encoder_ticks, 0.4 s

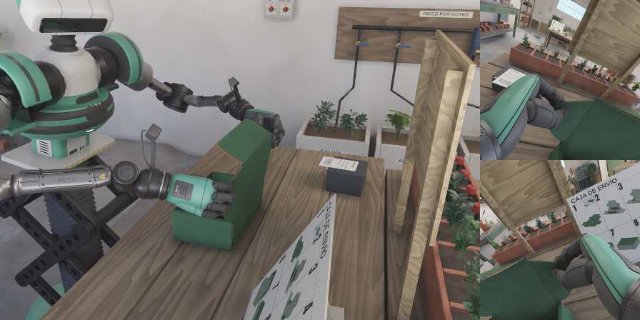R joints 57 67 -61 109 32 -18 111, 606 -171 975, 37 81 -45, 93 -36 10, 0, tips 16 37 124, 22 50 125, 6 50 124, -13 49 122, -27 49 109. L joints 29 52 -26 113 35 -33 90, 601 165 975, 43 -78 -46, -90 -43 -11, 0, tips 16 -38 123, 21 -51 125, 5 -51 124, -13 -51 121, -27 -49 109. Torso joints 232. Base. Camera 916 -908 1406, -33 85 -41, 93 36 0
2693,2811,1358,3290,2416,1847,3312,0,16,37,124,22,50,125,6,50,124,-13,49,122,-27,49,109,2376,2638,1755,3334,2451,1675,3068,0,16,-38,123,21,-51,125,5,-51,124,-13,-51,121,-27,-49,109,232,0,0,2048

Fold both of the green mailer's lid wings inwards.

2653,2803,1405,3323,2355,1775,3370,0,19,70,107,18,31,116,5,42,120,-12,44,119,-27,49,109,2360,2606,1778,3361,2384,1603,3120,0,19,-70,107,19,-32,116,5,-45,120,-12,-48,120,-27,-49,109,232,0,0,2048
